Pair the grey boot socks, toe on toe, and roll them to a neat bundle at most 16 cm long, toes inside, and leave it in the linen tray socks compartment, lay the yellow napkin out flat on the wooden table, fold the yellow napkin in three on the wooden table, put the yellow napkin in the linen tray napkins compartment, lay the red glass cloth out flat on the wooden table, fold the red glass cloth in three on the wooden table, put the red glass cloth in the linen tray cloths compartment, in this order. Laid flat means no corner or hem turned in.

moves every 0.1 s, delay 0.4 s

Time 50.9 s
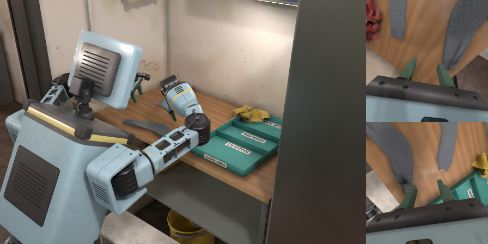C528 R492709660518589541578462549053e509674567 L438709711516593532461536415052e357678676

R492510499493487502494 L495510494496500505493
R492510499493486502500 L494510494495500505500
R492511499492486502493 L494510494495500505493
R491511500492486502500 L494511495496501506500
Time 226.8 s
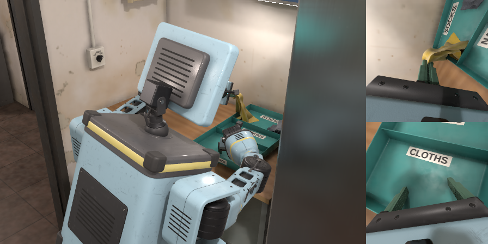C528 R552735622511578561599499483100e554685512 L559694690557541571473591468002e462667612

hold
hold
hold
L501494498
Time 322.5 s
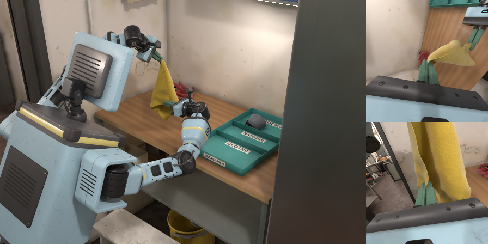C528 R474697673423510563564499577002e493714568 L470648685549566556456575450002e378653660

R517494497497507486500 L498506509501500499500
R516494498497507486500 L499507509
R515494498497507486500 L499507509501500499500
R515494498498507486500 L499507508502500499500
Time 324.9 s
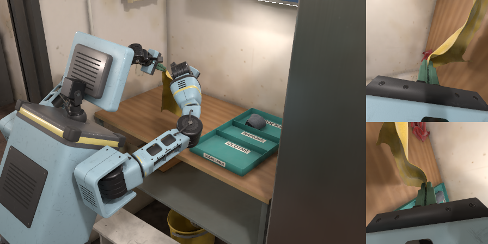C528 R509677673527563573554428543002e501674563 L472668707554557562462582458002e372668668

R506495503498504491500 L504505504
R504496502499503494500 L503503503
R502498501500502496500
L501501500
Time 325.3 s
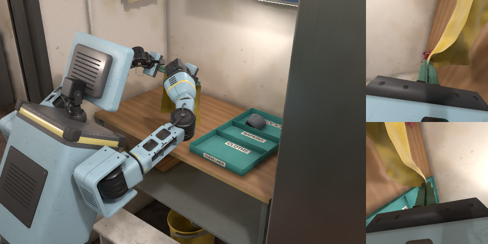C528 R514674676549558566541418541002e495669567 L475672710555555563464583459002e373670668

hold
L500500500
hold
hold
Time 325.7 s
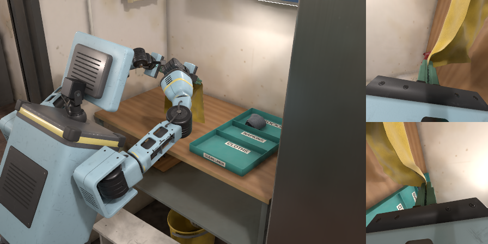C528 R515672677556554563535416541002e492668570 L476673711555555563464584459002e374671668

hold
hold
hold
hold
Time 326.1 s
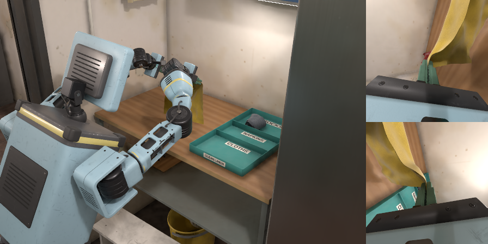C528 R515672677556554563535416540002e492668570 L476673711555555563464584459002e374671668

hold
hold
hold
hold
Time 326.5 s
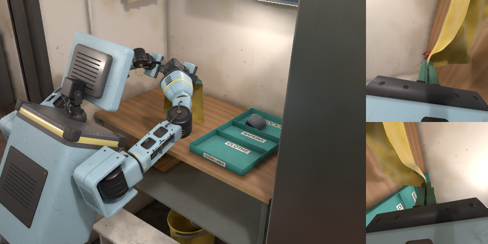C528 R515672677556554563535416540002e492668570 L476673711555555563464584459002e374671668

hold
hold
R503501503501500499500 L503501502502500499500
R507502505503500498500 L506501506503500497500
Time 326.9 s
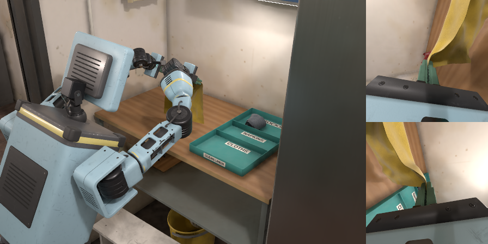C528 R515672677556554563535416540002e493668570 L476673711555555563464584459002e374671668

R512504508504500497500 L509503509504500496500
R515504510505500495500 L512503512506500495500
R517504511506499494500 L515503514507500494500
R519504512507499494500 L515503515507500494500
R519504511507500494500 L514504515507500494500
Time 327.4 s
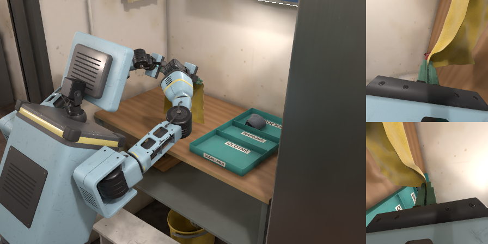C528 R517673678557552564534414539002e493669570 L477673713556552564465585461002e375672668

R515503510506500494500 L513503513506500494500
R511502508505500496500 L510502510505500495500
R508503505504500497500 L507502507504500497500
R504505500 L503504501
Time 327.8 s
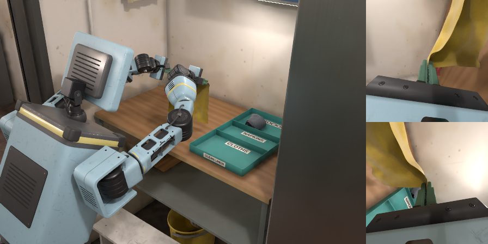C528 R523674682560543568528410533002e493672571 L482674718559543568471590468002e378675668

R500509496500500500500 L499508496499500500500
R497513492498500502500 L496514492498500501500
R494518489497500502500 L495518490498500502500
R493521487497500503500 L492522488497500503500
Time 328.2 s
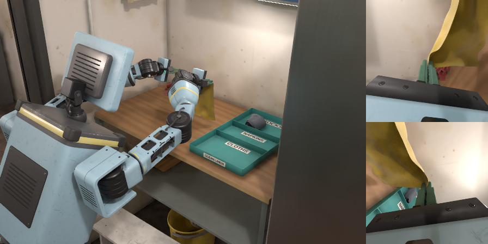C528 R530676686563532571521405524002e492675572 L488676723562532571479595476002e381678667

R491523487497500503500 L490523487496500503500
R489523486496500504500 L488523486496500504500
R487523486495500504500 L486522486496500504500
R487522485496500504500 L486522486496500504500
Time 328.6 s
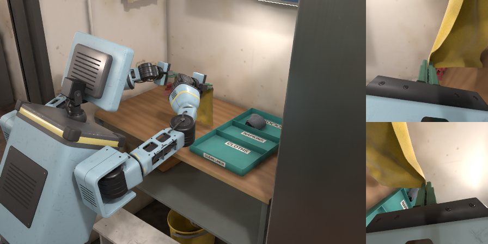C528 R529680684562534570522406526002e496677569 L487680721562534571478594475002e379680668

R486522485496500504500 L487522485495500504500
R487521485495501504500 L487521485495500504500
R486520485495500504500 L486521484496500504500
R486521484496500504500 L485522485496500504500e488503504
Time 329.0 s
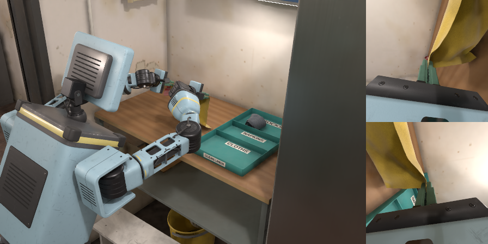C528 R525690678560541569527409530002e501681564 L482690715560540569473591470002e373684671

R486521484496500504500 L486521484496500504500
R487521485496500503500 L487520484496500504500
R486520485496500503500 L487521484495500504500
R486521485496500504500 L486520484495500503500
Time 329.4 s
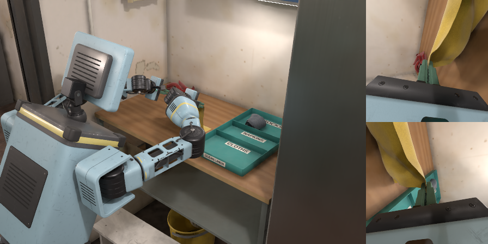C528 R518701670558549565532413537002e505684560 L475701707557549565467587463002e368687673

R485521485496500504500 L485519484496500503500
R485520484495500504500 L485520485496500504500
R486520484495500504500 L486520484496500505500
R486520484495500504500 L486520484495500505500
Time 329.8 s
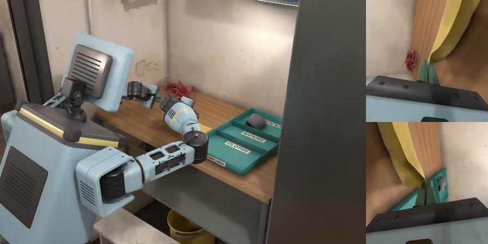C528 R512710663555556562537417542002e507688557 L469710700555556562463583458002e363689674

R486520483495500504500 L485521484495500504500
R485519483495500504500 L484520484495500504500
R485520483495501504500 L484519483495500504500
R485518482496501504500 L485518483496500504500
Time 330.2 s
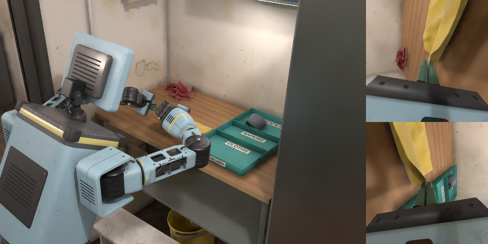C528 R506718657552562559541421546002e509691554 L464717694552562559459579454002e359692675

R485516482497500503500 L485517483497500503500
R485514483498500502500 L485514483498500502500
R487512485498500501500 L486512485498500502500e493501501
R490509488499500501500 L489509489
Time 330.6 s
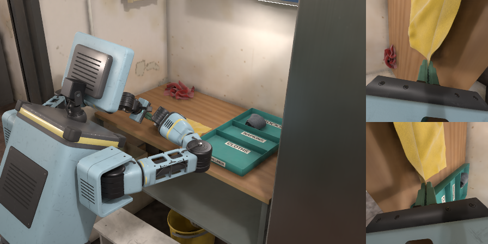C528 R500726650548569554545428552002e510694552 L457726687548569554455573448002e355695675

R492507492499500501500 L492506492499500501500
R496503496 L496504495
hold
R500500500
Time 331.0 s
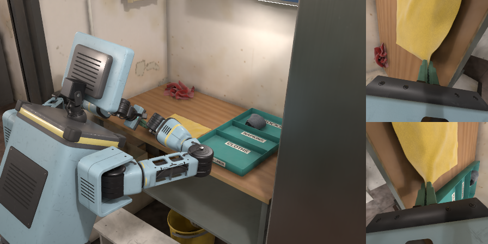C528 R493734641546573551548432555002e511698550 L450733679545573551452568445002e352697676

hold
hold
hold
R500499501500500500505 L501499501500500500514
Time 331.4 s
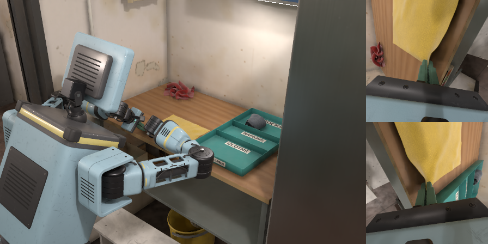C528 R490735639545574550549432555002e512699549 L448735676545574551451567445002e351697676

R501499501500500500509 L501498501500500500509
R502498502 L502498501
R502498502500500500507 L502498502500500500507
R502497502 L502497502
R502498502500500500504 L502497502500500500507
R501498501
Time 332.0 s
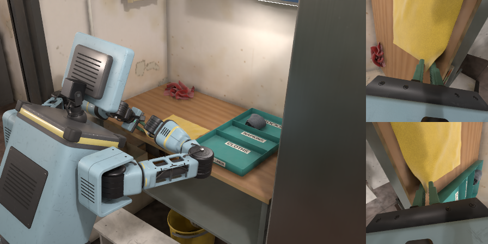C528 R491735639545574550549432555011e511699549 L448735677545574551451567445011e351697676

L500499501
R498499498 L498499498
R495500494 L494499495
R492500489499500501500 L490500491499500501500
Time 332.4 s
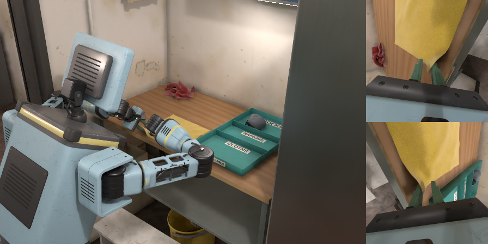C528 R492734640545574550549432555022e511698550 L449734677545574551451568445022e352697676

R490500487499500502503 L488500488498500501504
R491498488497500503500 L490498489496500503500
R493496491494500505504 L492496492494500506503
R496492496491500508500 L496493496492500508500
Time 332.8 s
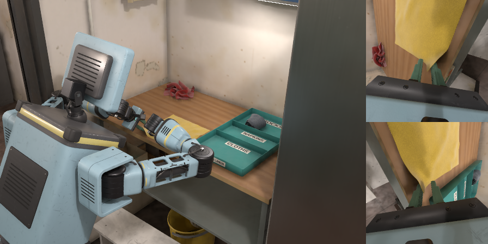C528 R491734639545574550549432555022e512698549 L448733677545574551451567445022e351697676

R498488500489500510503 L499490499490500510503
R499486501488500510500 L500487501488499511500
R500486501488500510500 L500487501488500510500
R501487502488500511500 L501488501488500510500
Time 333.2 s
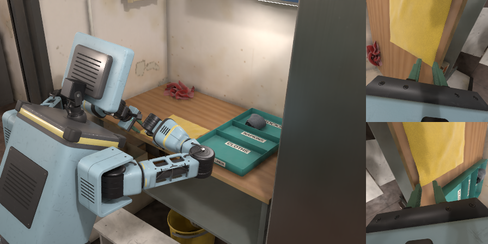C528 R487733634542577548551436558029e512697548 L444733672542577547449563442028e350695676

R501488503488500511503 L502490502488500511504
R504490505489500510500 L505490505489500511500
R506491507489500510500 L507491508489500510500
R507492508489500510500 L507491508489500509500
